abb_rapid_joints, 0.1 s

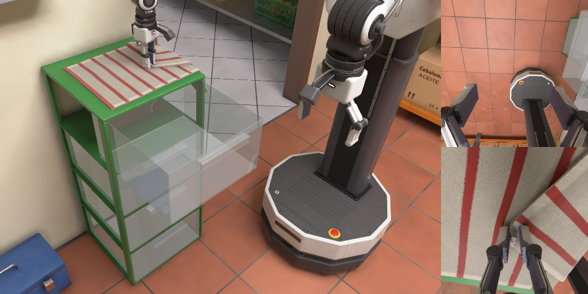R joints 114 32 79 -23 -33 62, 570 -493 902, 0 0 -100, -95 -31 0, 14. L joints 127 0 67 0 -60 0, 679 248 1112, 0 0 -100, 0 -100 0, 96. Torso joints 752. Camera 1257 534 1580, -54 -53 -65, -72 69 4
T_ROB_R: MoveAbsJ [114.2,31.7,79.4,-23.3,-33.4,62.2], vmax, fine, tool0;
T_ROB_R: g_MoveTo 13.9;
T_ROB_L: MoveAbsJ [126.7,0.0,67.0,-0.1,-59.6,0.0], vmax, fine, tool0;
T_ROB_L: g_MoveTo 96.0;
Set_torso [752.4];

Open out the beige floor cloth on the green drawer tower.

T_ROB_R: MoveAbsJ [114.9,32.5,80.6,-24.8,-33.1,63.0], vmax, fine, tool0;
T_ROB_R: g_MoveTo 6.9;
T_ROB_L: MoveAbsJ [126.6,0.0,66.8,-0.1,-59.7,0.0], vmax, fine, tool0;
